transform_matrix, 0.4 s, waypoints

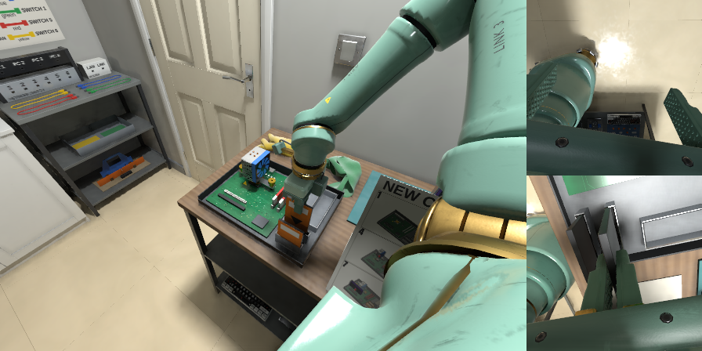R 327 -352 138, 0 0 -100, 23 -97 0, 6. L 221 520 218, 1 0 -100, 100 0 1, 110. Base. Head -41 43. Camera 126 -55 567, 55 -48 -68, -66 -75 0
right matrix: 0.972 0.234 0.003 0.327 0.234 -0.972 0.003 -0.352 0.004 -0.002 -1.000 0.138; gripper: 0.006
left matrix: -0.004 1.000 0.005 0.221 1.000 0.004 0.002 0.520 0.002 0.005 -1.000 0.218; gripper: 0.110
base: 0.000 0.000 0.000
head: -0.720 0.749

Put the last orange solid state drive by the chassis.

right matrix: 0.972 0.234 0.006 0.325 0.234 -0.972 0.001 -0.355 0.006 0.000 -1.000 0.136; gripper: 0.000
left matrix: -0.003 1.000 0.005 0.221 1.000 0.003 0.006 0.519 0.006 0.005 -1.000 0.218
